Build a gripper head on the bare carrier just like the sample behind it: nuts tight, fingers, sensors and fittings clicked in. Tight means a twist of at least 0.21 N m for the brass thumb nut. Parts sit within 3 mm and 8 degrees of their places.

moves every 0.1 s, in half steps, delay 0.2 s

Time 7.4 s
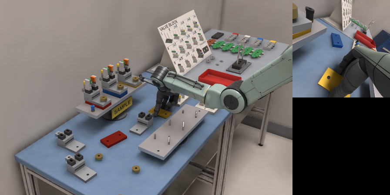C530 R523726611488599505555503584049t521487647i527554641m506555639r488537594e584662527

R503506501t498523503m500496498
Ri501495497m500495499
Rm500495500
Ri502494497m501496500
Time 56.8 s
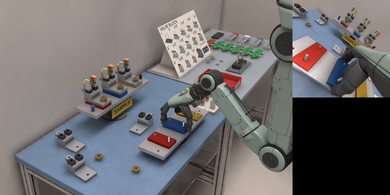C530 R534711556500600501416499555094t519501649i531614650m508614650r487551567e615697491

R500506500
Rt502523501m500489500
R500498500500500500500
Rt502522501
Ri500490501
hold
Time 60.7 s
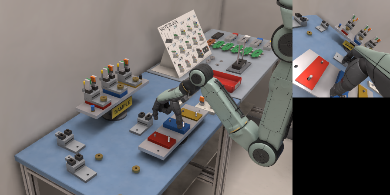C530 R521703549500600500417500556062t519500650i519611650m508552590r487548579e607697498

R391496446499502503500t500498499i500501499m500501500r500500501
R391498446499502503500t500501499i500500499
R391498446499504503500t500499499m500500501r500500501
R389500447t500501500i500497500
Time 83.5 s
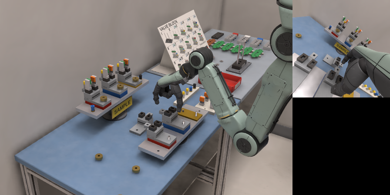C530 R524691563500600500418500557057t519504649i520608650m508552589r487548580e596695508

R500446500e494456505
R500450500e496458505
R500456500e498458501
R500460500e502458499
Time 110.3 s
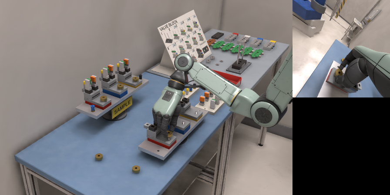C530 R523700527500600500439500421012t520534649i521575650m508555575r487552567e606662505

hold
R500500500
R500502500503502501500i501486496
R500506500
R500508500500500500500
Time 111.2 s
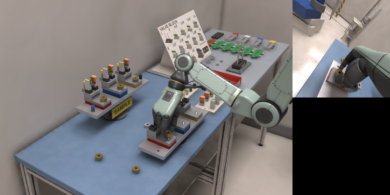C530 R523701527500600501438500422012t520535649i521576650m508555575r487552567e606662505

hold
R502500499
hold
hold
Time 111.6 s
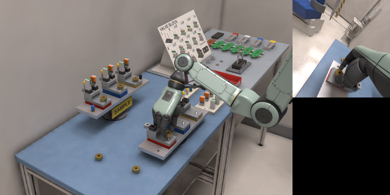C530 R523700527500600500438500422012t520535649i521576650m508555575r487552567e606662505

R500498500
R500496500
hold
hold
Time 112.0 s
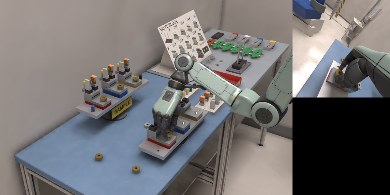C530 R523700527500600500438500421012t520535649i521576650m508555575r487552567e606662505

hold
R500500500
R500502500500498500500
R502506499
R500508500
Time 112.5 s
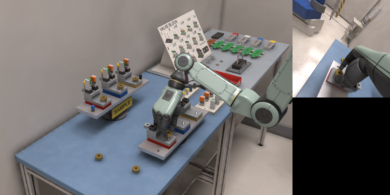C530 R523700527500600500438500421012t520535649i521576650m508555575r487552567e606662505

R500512500
R502516499
R500498500
R500494500
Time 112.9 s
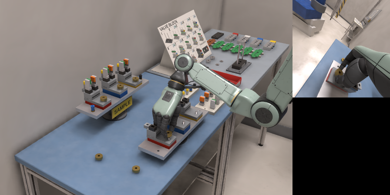C530 R523701527499600501439500421011t519535649i521576650m508555575r487552567e606662505

hold
hold
hold
hold
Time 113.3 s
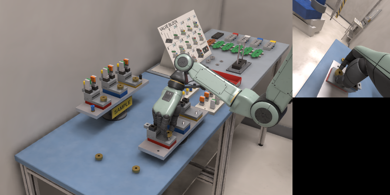C530 R523700527500600500439500421012t520534649i521576650m508555575r487552567e606662505

R500502500
R500506500
R502508499
R502510499
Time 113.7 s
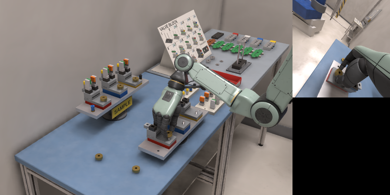C530 R523701527500600500439500421012t520534649i521576650m509555575r487552567e606662505

R500510500
R497510499
R497512499
hold
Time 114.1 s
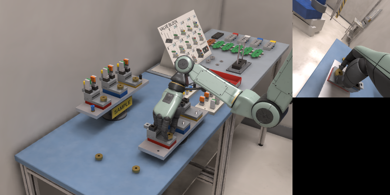C530 R524703527500600500439500421012t520534649i521575650m509555575r487552567e606662505

R498500501
hold
R497502499
hold
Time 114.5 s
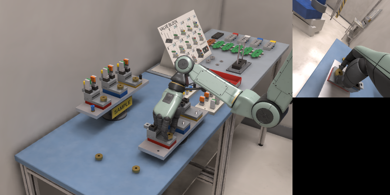C530 R524703527500600500439500421012t520534649i521575650m509555575r487552567e606662505

hold
hold
R500506500t500512497i501490497
R503508501t500504499i500497499
R503508501t500499500i500501500
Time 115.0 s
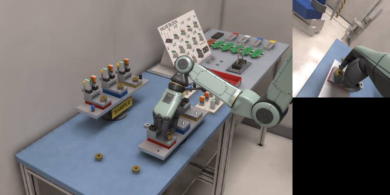C530 R524703527500600500439500421012t520534649i521575650m509555575r487552567e606662505

hold
Rt501499500
Rt500499500i500500499
Rt500497500i499502500
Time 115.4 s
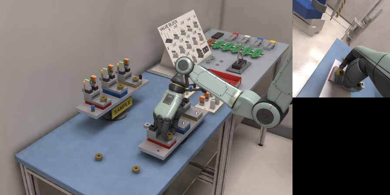C530 R524704527500600500439500421014t520532649i521577650m509555575r487552567e607662505

R505500506t500494500i499507500m500498503r500498503
R507502514t500496500i499508500m500499507r500497507
R499502532i499507500r500497508
R486500546m499500507r500498508
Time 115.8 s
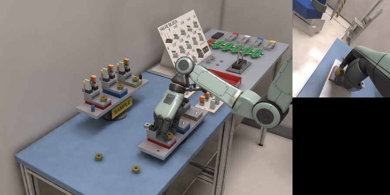C530 R525704528500600500439500421020t520528649i520582650m509553577r487551569e607662505

R464500510m499500507r500499505
R447500455t499500500i500497500m500499506r500500504
R479500446i500497500m500499504
R530498466m500500502
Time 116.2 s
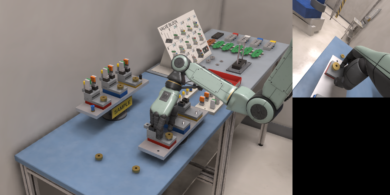C530 R520704532500600500439500421024t520527649i519588650m508553586r487548578e603660508

R547500469i500498500m500500502
R540500456t504503500
R544500489t507507499
R552502539t505510499
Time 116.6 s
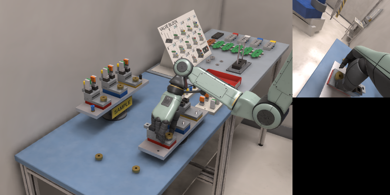C530 R524704524500600501439501421029t515521649i520585650m508552589r487549580e607662503

R519502549t502503500
R471502531t499500500
R454500533
R461500547
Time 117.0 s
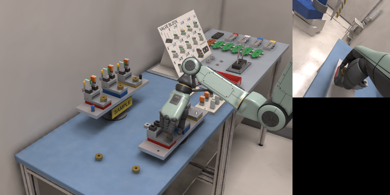C530 R529704528500600500439500421021t521529649i520586650m508552590r487549580e611663503

R459500512i500494499
R450500456
R480498445i500499500
R528498467
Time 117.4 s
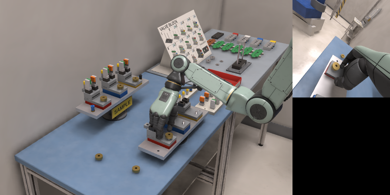C530 R519705532500600500439500421021t519528649i520584650m508552590r487549580e603660509

R545500470
R540502455t505502500
R544502486t508506500
R553500538t506510500
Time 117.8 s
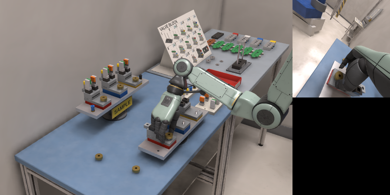C530 R523704524500600501439501421028t514521649i520585650m508552590r487549580e607662504

R520500551t502504500
R469502532t499500500
R454502533
R461500547
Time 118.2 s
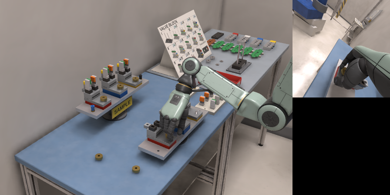C530 R529704528499600500439500421020t521529649i520586650m508552590r487549580e611663503

R459500512i500495499
R450500456i500495499
R481500447i500499500
R528500467
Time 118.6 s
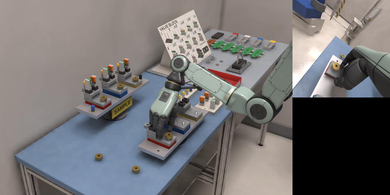C530 R519705532500600500439500421021t520528649i520584650m508552590r487549580e603660509

R545500470
R540500455
R544500486t507507500
R552500538t505510499
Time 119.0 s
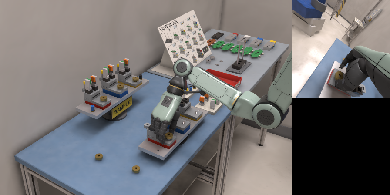C530 R523704524500600501439501421028t515521649i520584650m508552590r487549580e607662504

R520502551t502504500
R469502532t499500500
R454502533
R462502549
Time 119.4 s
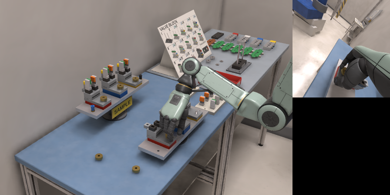C530 R529705528500600500439500421020t521530649i520585650m508552590r487549580e611663503

R459502512
R448502457i500495499
R481500447
R528500467
